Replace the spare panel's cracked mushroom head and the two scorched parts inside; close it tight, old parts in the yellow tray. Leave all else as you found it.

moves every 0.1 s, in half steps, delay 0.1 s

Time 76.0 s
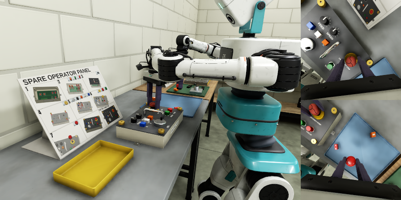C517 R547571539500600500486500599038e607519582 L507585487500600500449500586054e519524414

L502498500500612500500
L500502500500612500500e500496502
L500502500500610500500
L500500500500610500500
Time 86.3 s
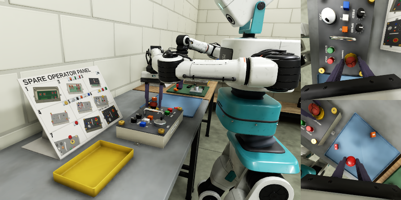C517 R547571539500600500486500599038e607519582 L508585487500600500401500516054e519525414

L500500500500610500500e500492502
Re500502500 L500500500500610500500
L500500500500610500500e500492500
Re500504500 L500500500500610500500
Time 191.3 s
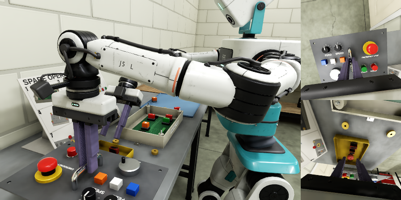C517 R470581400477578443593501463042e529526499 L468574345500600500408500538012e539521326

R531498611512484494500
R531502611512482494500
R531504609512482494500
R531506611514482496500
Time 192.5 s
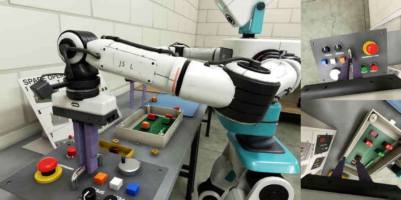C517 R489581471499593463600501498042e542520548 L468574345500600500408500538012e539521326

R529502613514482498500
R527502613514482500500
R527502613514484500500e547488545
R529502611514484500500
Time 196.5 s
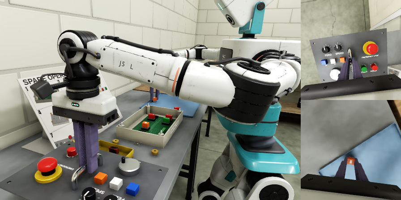C517 R511598562500600500590500544027e584522578 L468574345500600500408500538012e539521326

hold
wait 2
R500476500
R500450500
R500426494500502500500
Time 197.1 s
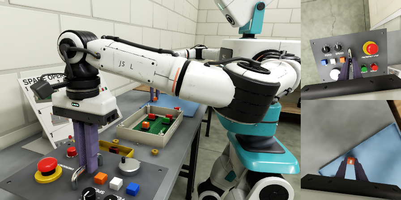C517 R511596562500600500590500544027e584521578 L468574345500600500408500538012e539521326

R499418482500504500500
R495438450500510498500e476478491
R490468418500518498500e464480487
R487488402500520500500
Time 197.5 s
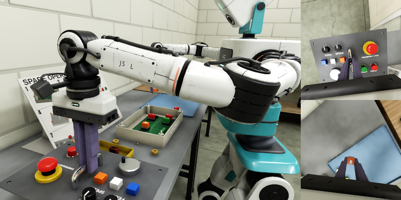C517 R510581556500600500592500540027e582517578 L468574345500600500408500538012e539521326

R487498398498520500500
R487500396498522500500
R487500396498522500500
R487500396498522502500
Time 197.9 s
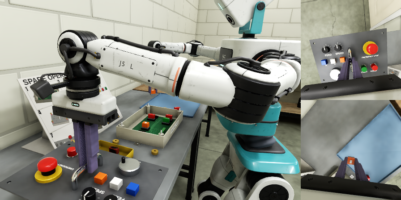C517 R507580534500600500597499525027e571515573 L468574345500600500408500538012e539521326

R487500398498522502500e439488458
R487500398500520500500
R487498398498520500500
R487500398498522500500
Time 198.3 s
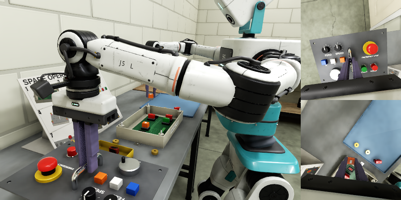C517 R504580512500600501600500509027e557513564 L468574345500600500408500538012e539521326

R487500398498522502500
R487498398498520502500
R487498398500520502500
R487500398500522500500e452490421
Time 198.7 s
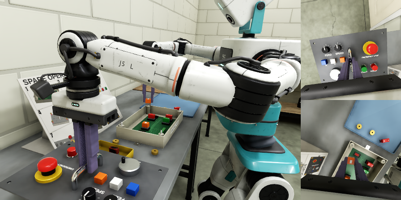C517 R500580489500600500600500493027e544513550 L468574345500600500408500538012e539521326

R487500398498522500500
R485498398498520502500
R487500398498520502500
R487502398500522502500
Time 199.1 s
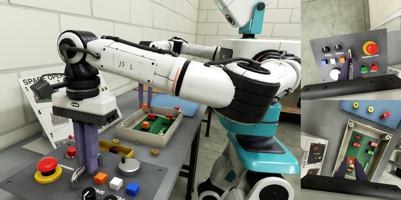C517 R497580466501600500597499477027e534511531 L468574345500600500408500538012e539521326

R489510404500520502500
R492530430498514502500
R495548462498508502500
R496546486
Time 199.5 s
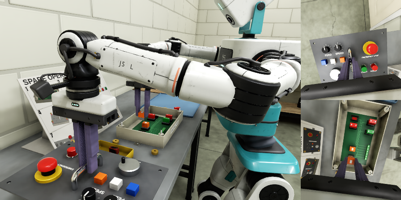C517 R494583446501600501593500463027e529513513 L468574345500600500408500538012e539521326

R498534498
R500516502
hold
hold
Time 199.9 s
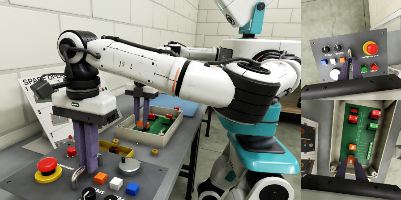C517 R494591444500600500592500462027e529517511 L468574345500600500408500538012e539521326

R502500500
hold
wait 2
R500512502
R500526502
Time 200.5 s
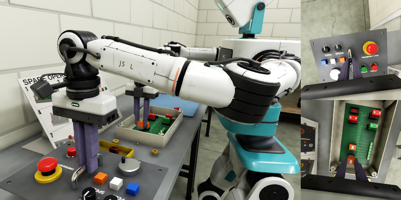C517 R494591444500600500592500462027e529517511 L468574345500600500408500538012e539521326

R502526500
R502518500
R500514500
R500516500
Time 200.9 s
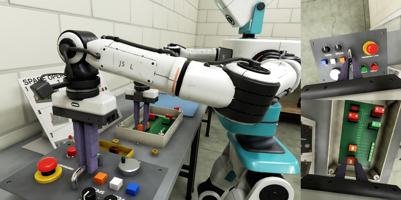C517 R494596445500600500592500462027e529520511 L468574345500600500408500538012e539521326

R500520500
R502522500
hold
R502516500
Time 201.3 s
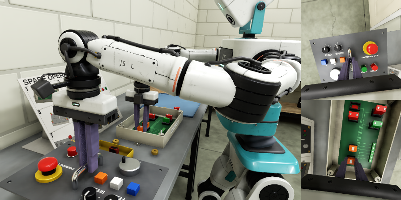C517 R494597445500600500592500462027e529521511 L468574345500600500408500538012e539521326

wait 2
R500506500
R502496500
R502494500
hold
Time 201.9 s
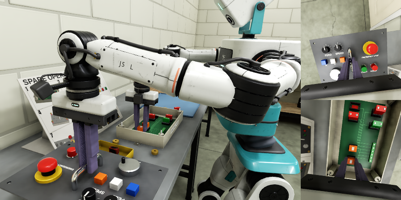C517 R494597445500600500592500462027e529521511 L468575345500600500408500538012e539521326

hold
hold
R502494500500500500515
hold
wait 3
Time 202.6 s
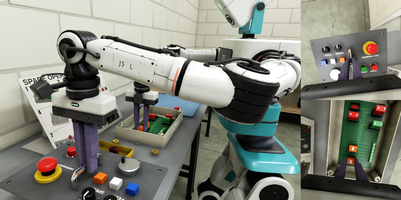C517 R494597445500600500592500462027e529521511 L468574345500600500408500538012e539521326

hold
R500498502
R500478502
R502452504
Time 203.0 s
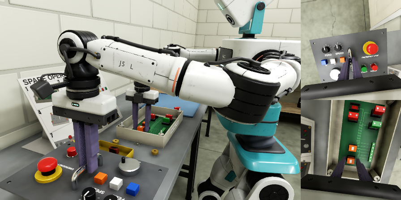C517 R494596445500600500593500462042e529520511 L468574345500600500408500538012e539521326

R511434518500496500500
R525432537500490500504
R542454563500482500500
R556482582500478498500
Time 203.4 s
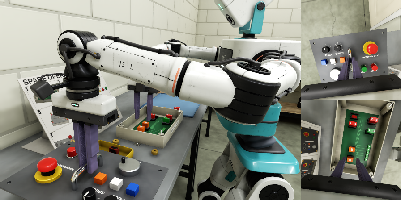C517 R496584449499600500594501465042e530514516 L468574345500600500408500538012e539521326

R561498590500476498500
R561502592500476498500
R561502592502476498500e545494593
R561500592502476498500
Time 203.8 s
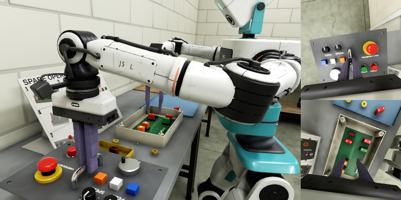C517 R509582467499600499598501482046e537512538 L468574345500600500408500538012e539521326

R561500590500474498500
R561502592500474498500
R563502592502476498500
R563502592502476498500
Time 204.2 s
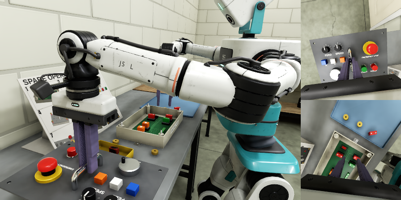C517 R522582486499600499600501501046e550512557 L468574345500600500408500538012e539521326

R561502592502476498500
R559504590502476498500
R556510582502478498500
R548518569500482496500
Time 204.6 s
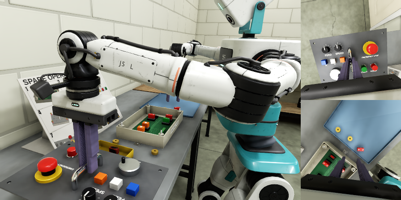C517 R535582506499600500598501519046e571515573 L468574345500600500408500538012e539521326

R529528543500488496500
R512534516
R504524504
R502508502502500500500
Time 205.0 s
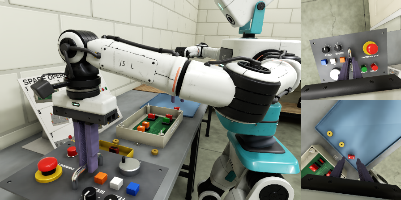C517 R542587515500600499596500528046e584519578 L468574345500600500408500538012e539521326

hold
hold
R500500500
hold
hold
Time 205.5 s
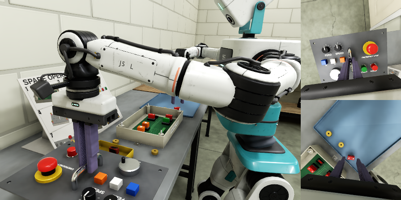C517 R542588516500600500596500528046e584519578 L468574345500600500408500538012e539521326

R500514500e502496502
R500530502
R500534502
R502534502
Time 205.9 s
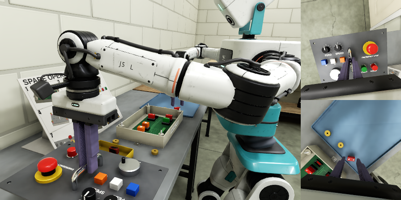C517 R542592516500600500596500528046e583519578 L468574345500600500408500538012e539522326

R502530500
R502522500
R500512500
hold
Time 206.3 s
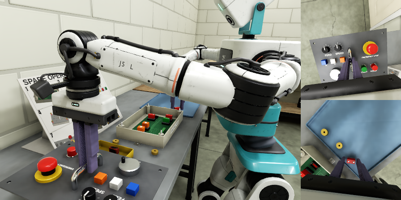C517 R542598516500600500596500528046e583521578 L468574345500600500408500538012e539522326

hold
R502498502500500500460
R502498502500500500460
R500500500500500502460
R500500500500500502460
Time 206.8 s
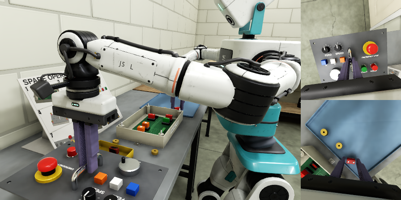C517 R542598516500600500596500528034e583521578 L468574345500600500408500538012e539522326

R502500500498500500490
R502500500498500500490
R500500500500500500490
hold
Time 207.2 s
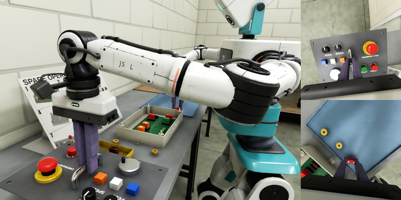C517 R542598516500600500596500528031e584521578 L468574345500600500408500538012e539522326

hold
R502500502
hold
hold
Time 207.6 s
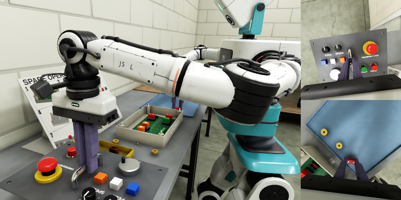C517 R542598516500600500596500528031e583521578 L468574345500600500408500538012e539522326

hold
R500476500
R498448500
R494424494500504500500
R484416488500510500500
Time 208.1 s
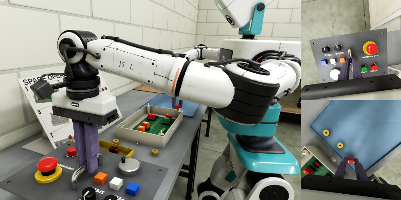C517 R542593516500600500596501528031e584520578 L468574345500600500408500538012e539522326

R463440473500522498500
R445472460500534498500
R437492454500538500500e423480462
R439498454500538502500
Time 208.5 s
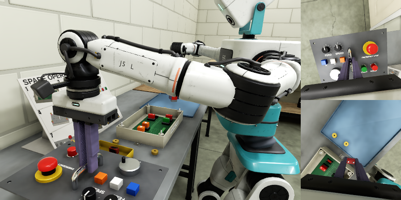C517 R534580510501600500599499513031e574515574 L468574345500600500408500538012e539522326

R439500456500538502500
R437502454498536502500
R437502454498536502500
R441508456500536502500
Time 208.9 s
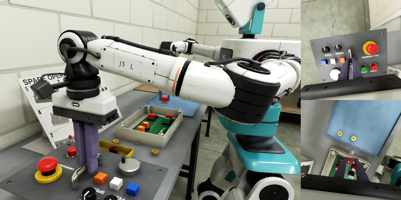C517 R521580500501600500599499484031e559512565 L468574345500600500408500538012e539521326

R453528467500528502500
R469548477500520502500
R484548490
R496536498
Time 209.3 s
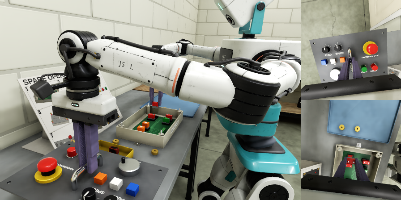C517 R510586493501600500593499463031e549515556 L468574345500600500408500538012e539521326

R502518502
R502504502
hold
hold
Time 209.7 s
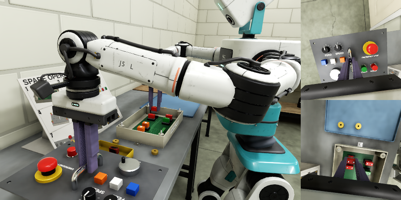C517 R510591492500600500593500462031e549517556 L468574345500600500408500538012e539521326

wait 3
R500514502
R502526502
R502526502
R502518500
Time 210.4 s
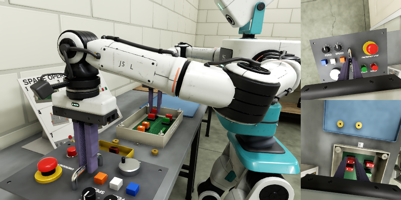C517 R510594492500600500593500462031e549518556 L468574345500600500408500538012e539521326

R500514500
R500514500
R500520500
R500518500
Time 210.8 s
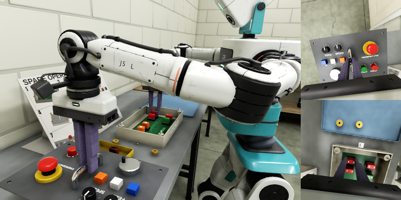C517 R510597493500600501593500462031e548520556 L468574345500600500408500538012e539521326

R502514500
hold
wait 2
R500506500
R500498500e502490502
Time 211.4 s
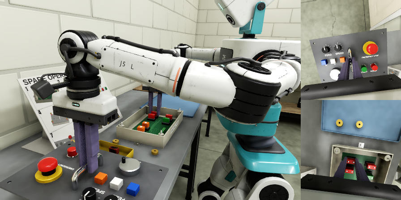C517 R510597493500600500593500462031e548520556 L468574345500600500408500538012e539521326

hold
hold
hold
hold
